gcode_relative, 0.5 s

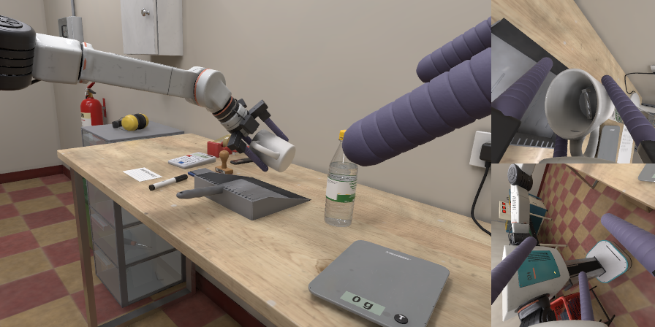R 439 -174 372, -7 82 -57, 98 -6 -21, 116. L 928 385 128, 70 -18 -69, 52 -53 67, 90. Camera 278 -269 358, 63 72 -28, 76 -65 3

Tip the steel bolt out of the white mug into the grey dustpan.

T1 G91 G1 X-0.3 Y-0.4 Z0.0
T2 G91 G1 X0.9 Y-2.2 Z-15.1 A-10.0 B-2.6 C0.3 S67.6
